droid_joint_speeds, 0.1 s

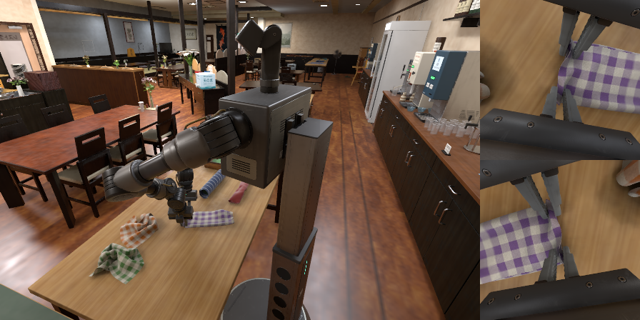R joints 62 -10 -112 46 -53 6 24, 460 63 16, -17 24 -96, 82 57 0, 13. L joints 61 27 -116 98 -33 -32 91, 413 130 16, 17 -25 -95, -82 -57 0, 13. Torso joints 910. Base. Camera -329 749 841, 49 -75 -45, -83 -55 0

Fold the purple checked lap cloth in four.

[0.00, 0.05, 0.02, 0.09, 0.00, -0.05, 0.02, 0.91, -0.01, 0.00, 0.00, 0.03, 0.00, -0.04, 0.01, 0.92, 0.000, 0.000, 0.000, 0.00]
